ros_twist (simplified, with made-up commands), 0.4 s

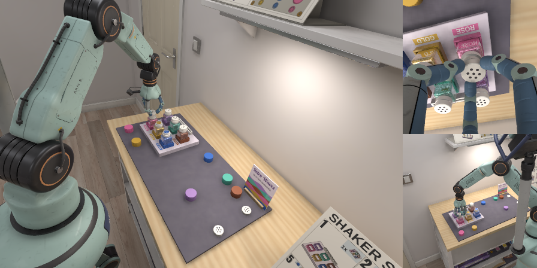R 421 371 123, 4 5 -100, 68 73 6, 27, tips 0 -16 145, 20 12 146, -22 14 147. Base. Camera 89 -485 685, 49 64 -60, 84 -54 10

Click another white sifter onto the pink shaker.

twist: {linear: {x: -0.008, y: -0.008, z: -0.013}, angular: {x: 0.32, y: -0.28, z: 0.00}}
gripper: {position: 0.012}
thumb: {thumb_x: 0.000, thumb_y: 0.000, thumb_z: 0.000}
index: {index_x: 0.000, index_y: 0.000, index_z: 0.000}
middle: {middle_x: 0.000, middle_y: 0.000, middle_z: 0.000}
cmd_vel: {linear: {x: 0.000, y: 0.000}, angular: {z: 0.000}}
